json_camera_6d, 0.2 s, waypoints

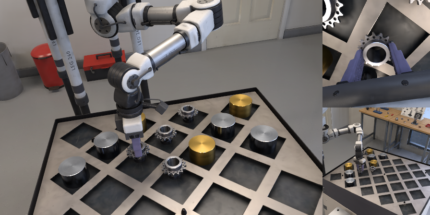R -68 111 827, 9 83 56, 13 54 -83, 46. Base. Camera 676, -8 -75 -65
{"arm": {"position": [-0.068, 0.111, 0.827], "rotation": [0.986, -0.153, 0.060, 0.135, 0.543, -0.829], "gripper": 0.046}, "base": [0.000, 0.000, 0.000]}

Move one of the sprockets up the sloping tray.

{"arm": {"position": [-0.068, 0.110, 0.828], "rotation": [0.986, -0.153, 0.060, 0.135, 0.543, -0.829], "gripper": 0.036}, "base": [0.000, -0.001, 0.001]}
